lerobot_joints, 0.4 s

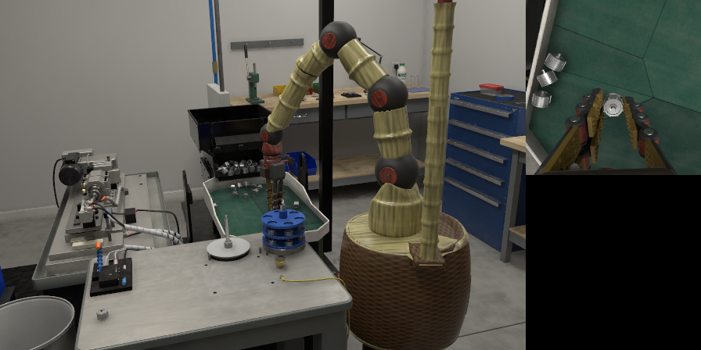R joints 33 10 26 110 0 34 -74, 429 -257 24, 0 0 -100, 66 -75 1, 26. Torso joints 162. Base. Camera 275 1406 690, 11 -95 -31, -99 -10 -4
{"j1.pos": 32.9, "j2.pos": 9.5, "j3.pos": 25.9, "j4.pos": 110.2, "j5.pos": -0.1, "j6.pos": 33.8, "j7.pos": -74.4, "grip.pos": 20, "t1.pos": 161.8, "forward.pos": 0.0, "left.pos": 0.0, "turn_left.pos": 0.0}

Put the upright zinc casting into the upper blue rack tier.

{"j1.pos": 27.2, "j2.pos": -1.0, "j3.pos": 23.5, "j4.pos": 117.5, "j5.pos": 0.5, "j6.pos": 40.2, "j7.pos": -79.8, "grip.pos": 0, "t1.pos": 161.8, "forward.pos": 0.2, "left.pos": 0.2, "turn_left.pos": 0.0}
